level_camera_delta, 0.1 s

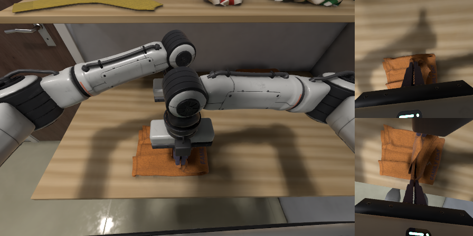R 8 418 177, 0 100 0, 100 0 5, 5. L -1 419 332, -1 100 8, 100 0 6, 3. Base. Head -3 52. Camera 1293, 0 78 62, 100 0 0

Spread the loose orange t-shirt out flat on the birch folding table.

R510500499500503500495 L515500500501504500497 B500500514
